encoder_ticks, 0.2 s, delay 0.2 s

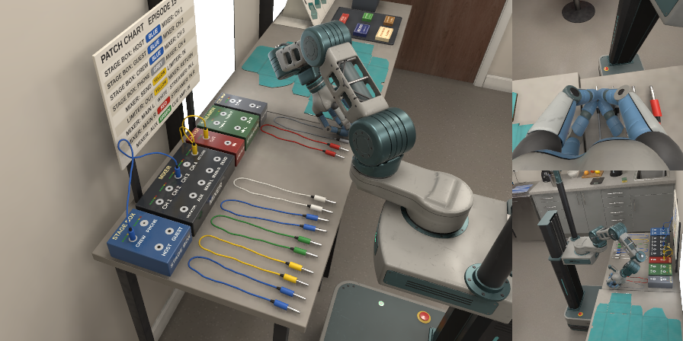R joints 10 29 55 84 68 68 -134, 330 -318 877, -68 10 -72, 61 62 -49, 3, tips 0 -9 157, 10 0 158, 0 13 156, -13 0 156. Torso joints 588. Base. Camera 215 845 1758, 24 -69 -68, -94 -35 2
2157,2379,2669,3002,2817,2821,526,3,0,-9,157,10,0,158,0,13,156,-13,0,156,588,0,0,2048

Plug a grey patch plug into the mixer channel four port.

2156,2380,2669,3003,2816,2821,527,24,0,-20,157,20,0,158,0,22,157,-22,0,158,588,0,0,2048
